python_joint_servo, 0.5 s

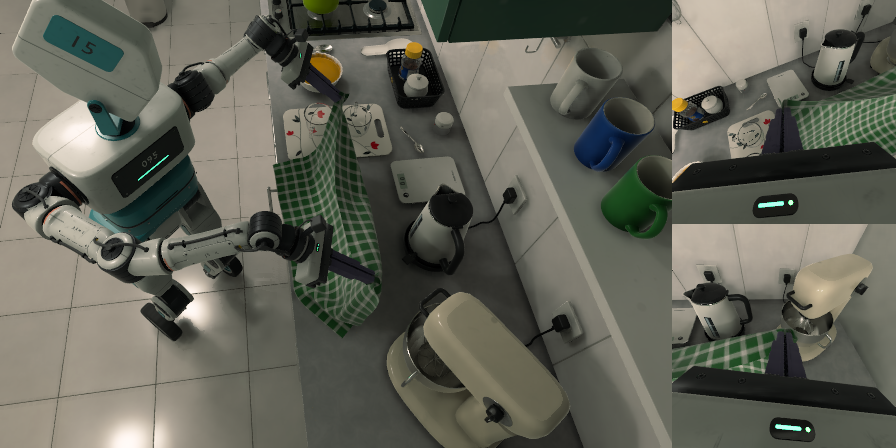R joints 104 0 -79 43 77 -54 17, 751 72 315, 71 41 -57, 51 -86 0, 3. L joints 123 93 -72 133 78 -107 57, 375 465 314, 66 36 -66, 47 -88 -1, 3. Torso joints 371. Camera 898 -325 1237, -26 43 -86, 80 59 5
right.servo_j([1.812, 0.000, -1.382, 0.750, 1.348, -0.940, 0.293])
right.gripper.move(0.003)
left.servo_j([2.138, 1.627, -1.260, 2.329, 1.355, -1.862, 0.988])
left.gripper.move(0.003)
torso.move(0.371)

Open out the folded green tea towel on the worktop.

right.servo_j([1.682, -0.036, -1.500, 0.787, 1.052, -0.645, 0.605])
right.gripper.move(0.004)
left.servo_j([1.908, 1.516, -1.442, 2.318, 0.950, -1.875, 1.379])
left.gripper.move(0.005)
